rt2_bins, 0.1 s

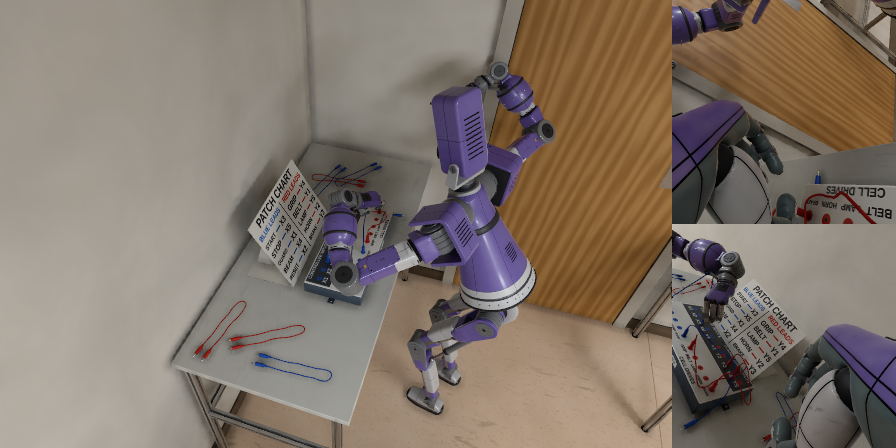R 291 -376 419, 16 21 -96, 58 77 26, 10, tips 17 29 106, 18 65 108, 6 43 74, -10 40 66. L 387 54 192, 17 -40 -90, 55 80 -25, 11, tips 17 -29 106, 17 -66 108, 6 -44 74, -10 -40 66. Base. Camera -306 1232 1466, 42 -57 -70, -81 -59 -1

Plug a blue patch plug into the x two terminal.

0 128 128 128 128 128 128 227 128 128 128 128 128 128 128 128 128 128 128 128 130 108 128 141 140 147 225 128 128 128 128 128 128 128 128 128 128 128 128 128 128 128
